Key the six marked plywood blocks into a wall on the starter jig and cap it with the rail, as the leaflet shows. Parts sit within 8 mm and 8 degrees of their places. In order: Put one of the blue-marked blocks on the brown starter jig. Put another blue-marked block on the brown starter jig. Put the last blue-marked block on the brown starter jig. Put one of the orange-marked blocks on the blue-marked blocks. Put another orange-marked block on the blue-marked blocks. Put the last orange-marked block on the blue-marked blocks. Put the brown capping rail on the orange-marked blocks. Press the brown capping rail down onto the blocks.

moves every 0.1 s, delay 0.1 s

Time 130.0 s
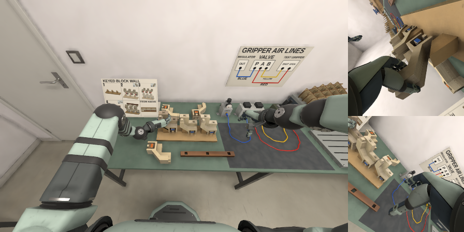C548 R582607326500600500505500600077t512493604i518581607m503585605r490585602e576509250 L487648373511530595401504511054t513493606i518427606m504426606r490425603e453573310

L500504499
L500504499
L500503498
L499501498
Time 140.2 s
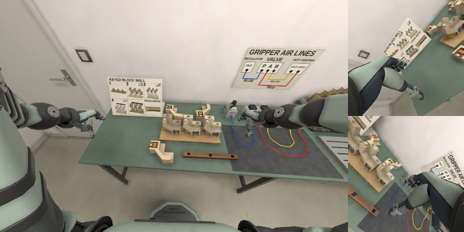C548 R582607326500600501505499600077t512493604i518581607m503585605r490585602e576509254 L423603325500600501497501400079t513507604i517415605m503415606r489414602e458512267

B510490569
B510489569
B509490564
B508492553
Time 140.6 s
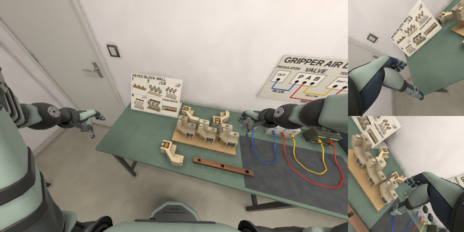C548 R582607326500600500505500600077t512493604i518581607m503585605r490585602e576509252 L423603324500600500497500400079t513507604i517415605m503415606r489414602e458511266

B506494540
B503496523
hold
hold
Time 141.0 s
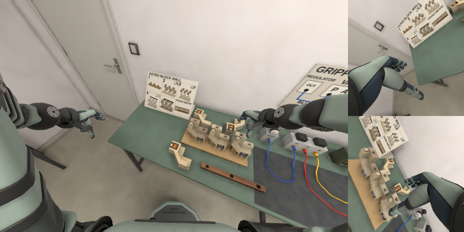C548 R582607326500600500505500600077t512493604i518581607m503585605r490585602e576509250 L423603324500600500497500400079t513507604i517415605m503415606r489414602e459511266

hold
hold
L499500500
hold
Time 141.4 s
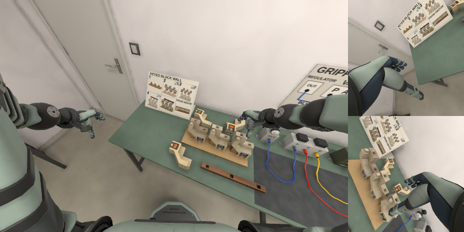C548 R582607326500600500505500600077t512493604i518581607m503585605r490585602e576509251 L423603324500600501497501400079t513507604i517415605m503415606r489414602e459511267

hold
hold
hold
R499501505500501500500
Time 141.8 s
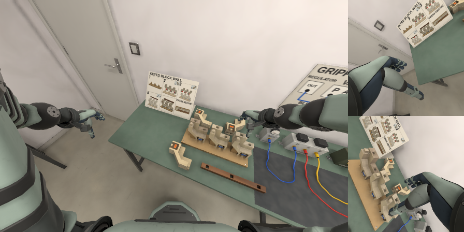C548 R582607326500600500505500600077t512493604i518581607m503585605r490585602e576509251 L423603324500600500497500400079t513507604i517415605m503415606r489414602e458511267

R498503513500503501500
R495505522499505501500
R494507530499506501500
R493509535499507501500
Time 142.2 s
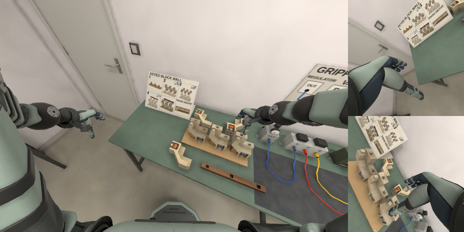C548 R580609333499600499510501600077t512493604i518581607m503585605r490585602e573512260 L423603325500600500497500400079t513507604i517415605m503415606r489414602e458512267

R492511538499508502500
R492511539499509502500
R492511538499509501500
R493510537500509501500
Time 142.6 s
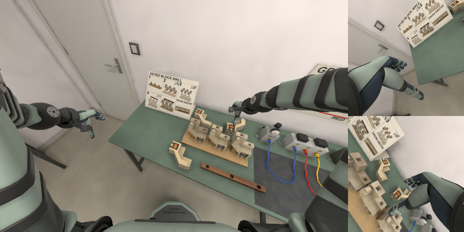C548 R578613350496600497522503598077t512493604i518581607m503585605r490585602e569519274 L423603324500600500497500400079t513507604i517415605m503415606r489414602e458511266

R493509536500509501500
R494510536499508502500
R494512537499508502500
R494514537500508501500
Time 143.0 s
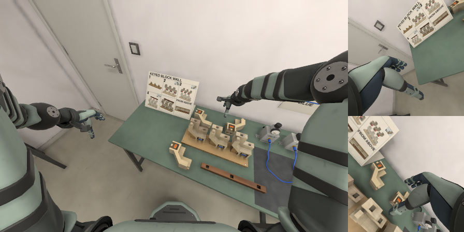C548 R575618366493600496534506594077t512493604i518581607m503585605r490585602e565529287 L423603324500600500497500400079t513507604i517415605m503415606r489414602e459511266

R492516536500508501500
R491521533499508501500
R491526531499507501500
R492531525500506501500
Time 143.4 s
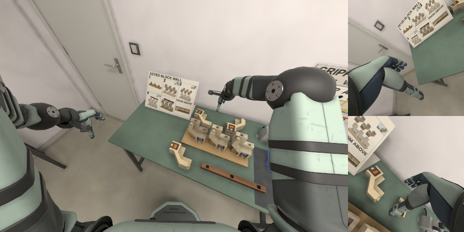C548 R571626381491600495544508589077t512493604i518581607m503585605r490585602e561544298 L423603324500600500497500400079t513507604i517415605m503415606r489414602e459511266

R494534518501504501500
R495538510501503501500
R495541504
R495541500
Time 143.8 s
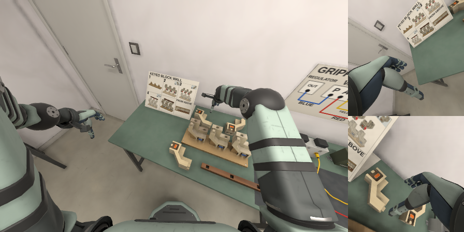C548 R569642388489599496550509586077t512493604i518581607m503585605r490585602e559560304 L423603324500600500497500400079t513507604i517415605m503415606r489414602e459511266

R496540498
R497536497500500500500
R497530497
R498521497
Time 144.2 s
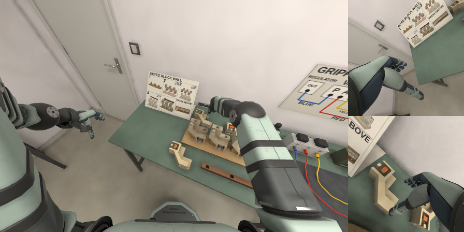C548 R567658388490599496550509586077t512493604i518581607m503585605r490585602e558572306 L423603324500600500497500400079t513507604i517415605m503415606r489414602e459511266

R499513497
hold
hold
R500499499
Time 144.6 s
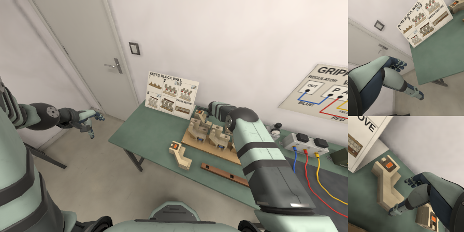C548 R566663388490599496550509586077t512493604i518581607m503585605r490585602e558575306 L423603324500600500497500400079t513507604i517415605m503415606r489414602e459511266

hold
hold
hold
R500501498
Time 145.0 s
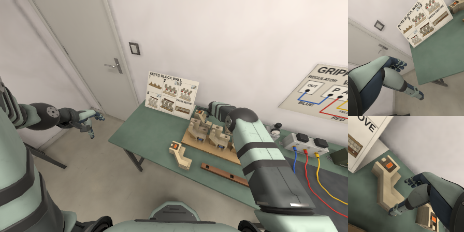C548 R566664388490599496550509586077t512493604i518581607m503585605r490585602e558575306 L423603324500600500497500400079t513507604i517415605m503415606r489414602e459511266

R500503497
R499506497
R499508497
R499510497
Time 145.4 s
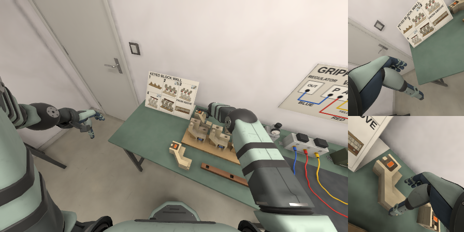C548 R566666387490599496549509586077t512493604i518581607m503585605r490585602e558577306 L423603324500600500497500400079t513507604i517415605m503415606r489414602e459511266

R500511497
R499513497
R499513497
R499513497
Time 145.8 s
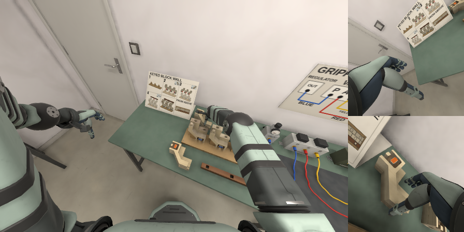C548 R566672387490599496549509586077t512493604i518581607m503585605r490585602e557582306 L423603324500600500497500400079t513507604i517415605m503415606r489414602e459511266

R499513497
R499511497
R499509498
R499506498
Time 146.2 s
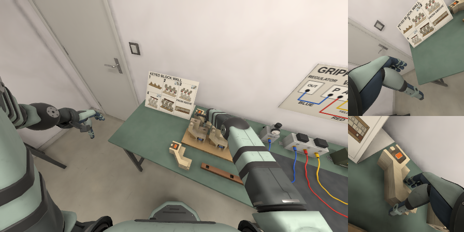C548 R565677386490599496550509586077t512493604i518581607m503585605r490585602e557588306 L423603324500600500497500400079t513507604i517415605m503415606r489414602e459511266

R499503498t501500500
R500501498
hold
Rt500501501
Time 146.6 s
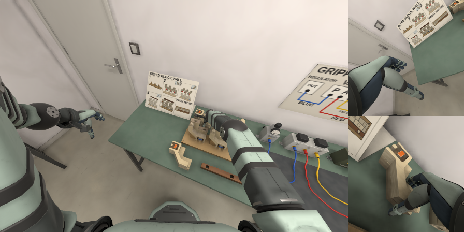C548 R565678386490599496549509586078t513493604i518581607m503585605r490585602e557589306 L423603324500600500497500400079t513507604i517415605m503415606r489414602e459511266

hold
hold
R500500498501500499500t500503501i500505499r500499500
R500502498502500499500t500513503i500499500m500496500r500496500
R500502497502500499500t501524503i500491501m500493500
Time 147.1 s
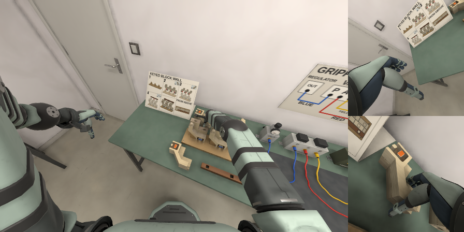C548 R565678386490599497549508587078t512493604i518584606m503585605r490585602e556589306 L423603324500600500497500400079t513507604i517415605m503415606r489414602e459511266

R500501497501500499500t501526502i500488502m500492500r500497500
Rt500491498i500505499m500503500r500503500
Rt500483497m500505500
R500500498t500480496i500505499m500505500
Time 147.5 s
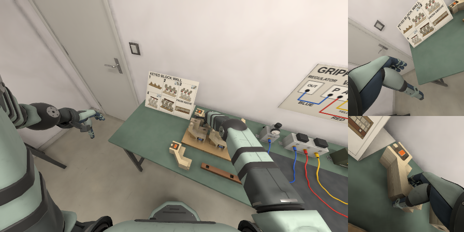C548 R565679386492600499550505587067t513503606i518584606m503583605r490584602e556588306 L423603324500600500497500400079t513507604i517415605m503415606r489414602e459511266

Rt500491498i500503499m500502500
Rt500501500i500501500m500498500r500498500
Ri500496500m500495500r500495500
Rt500505501
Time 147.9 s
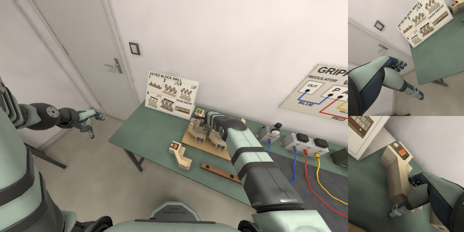C548 R565679386491600498550506587080t513492604i518587605m503585605r490584602e556588306 L423603324500600500497500400079t513507604i517415605m503415606r489414602e459511266

Rt500506500i500495500m500495500r500495500
Rt500506500i500495500m500495500r500501500
Rt500505500i500495500m500495500
Rt500505500i500495500m500501500r500502500
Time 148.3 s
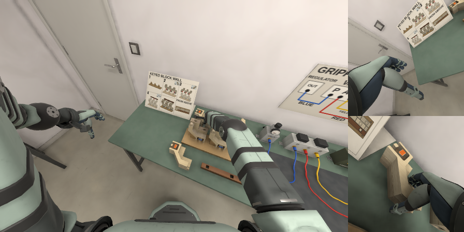C548 R565679386491600498549506587068t513499604i518580605m503579605r490581602e556588306 L423603324500600500497500400079t513507604i517415605m503415606r489414602e459511266

Rt500505500i500501500m500502500
Rt500505500
Rt500505500
Rt500505500
Rt500505500
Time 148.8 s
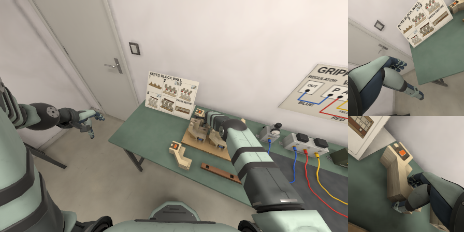C548 R565679386491600498550506587059t513508604i518580605m503581605r490582602e556588306 L423603324500600500497500400079t513507604i517415605m503415606r489414602e459511266

Rt500504500
Rt500504500i500497500m500499500
Rt501517498i500490501m500494500r500498500
Rt502532493i499481500m500490499r500495500
Rt504541487i499475499m500487499r500494501
Rr500494500
Rt504541485i500471497m500484498r500494500
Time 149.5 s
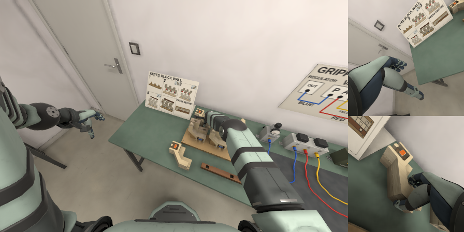C548 R565679386491600498549506587054t513512605i517578606m503578605r490579602e556588306 L423603324500600500497500400079t513507604i517415605m503415606r489414602e459511266

hold
Rr500494500
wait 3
R500497499
R500495499
R500492499
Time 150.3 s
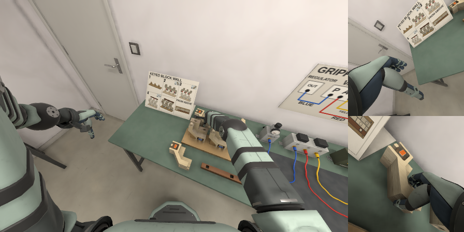C548 R565678386491600498549506587054t513511605i518577606m503578605r489578602e556588306 L423603324500600500497500400079t513507604i517415605m503415606r489414602e459511266

R501490499
R501489499
R501488500
R500488500
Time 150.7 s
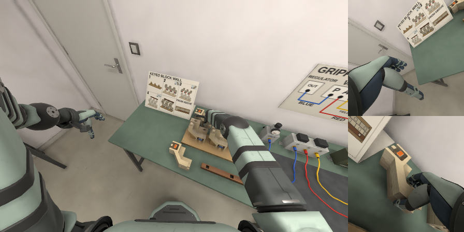C548 R565675386491600497550506587054t513511605i518577606m503578605r489578602e556584306 L423603324500600500497500400079t513507604i517415605m503415606r489414602e459511266

R500488500
R500491499
R500493500
hold
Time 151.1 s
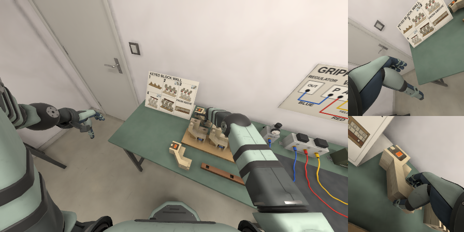C548 R565672387492600497550507587054t513511605i518577606m503578605r489578602e556582306 L423603324500600500497500400079t513507604i517415605m503415606r489414602e459511266

R501497499
hold
hold
hold
R500492498
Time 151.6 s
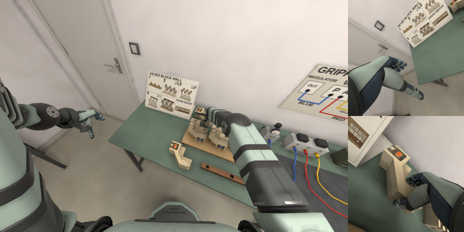C548 R565672387492600497550506587054t513511605i518577606m503578605r489578602e556582306 L423603324500600500497500400079t513507604i517415605m503415606r489414602e459511266

R500487498
R500480499
R500476499501500500500
R500470499
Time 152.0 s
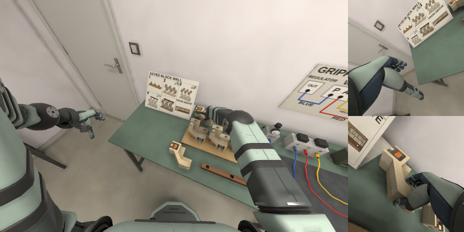C548 R565666387492600498550506587053t513511605i518577606m503578605r489578602e556575306 L423603324500600500497500400079t513507604i517415605m503415606r489414602e459511266

R501467499501499500500
R501465499501498499500
R501465498502497497500
R500466497503495494500
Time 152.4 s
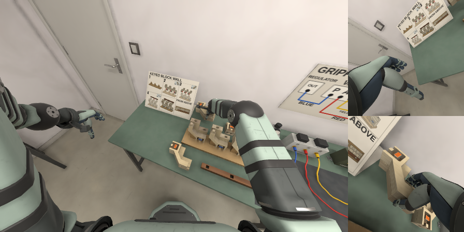C548 R565653387493600498548505588053t513511605i518577606m503578605r489578602e556563305 L423603324500600500497500400079t513507604i517415605m503415606r489414602e459511266

R499467497503493492500
R498469496504491491500
R498470496504490490500
R499473496504490489500
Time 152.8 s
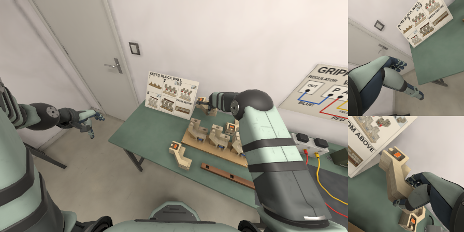C548 R565641386505600503538495592053t513511605i518577606m503578605r489578602e552552301 L423603324500600500497500400079t513507604i517415605m503415606r489414602e459511266

R500474496504490489500
R499476496504491490500
R498477497505491490500
R498479496505490490500t502542485i499473497m501485499r501494500
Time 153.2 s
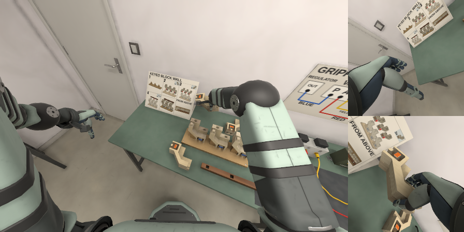C548 R565630385520598510523486596053t513511605i518577606m503578605r489578602e547545298 L423603324500600500497500400079t513507604i517415605m503415606r489414602e459511266

R496480495504490490500
R496482496504490490500
R496484496504490490500e496493495
R496486495504491490500e502493496
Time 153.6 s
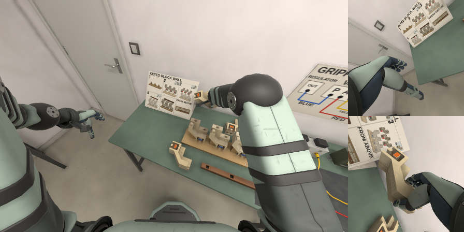C548 R564623385533593519505478597053t512511605i518577606m503578605r490578602e544540294 L423603324500600500497500400079t513507604i517415605m503415606r489414602e459511266

R495487495505491490500e503493496
R495488494505490490500e503493497
R495489494504490490500e503494497
R494490494504490489500
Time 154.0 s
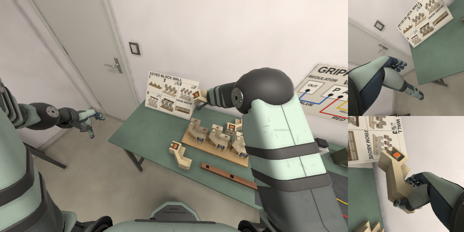C548 R562618383543585530488473595053t512511605i518577606m504578605r490578602e545536292 L423603324500600500497500400079t513507604i517415605m503415606r489414602e459511266

R493492493504490490500t504542484e499496497
R494492493504490490500e504496498
R495491493505491490500
R495493493505490490500e501497498
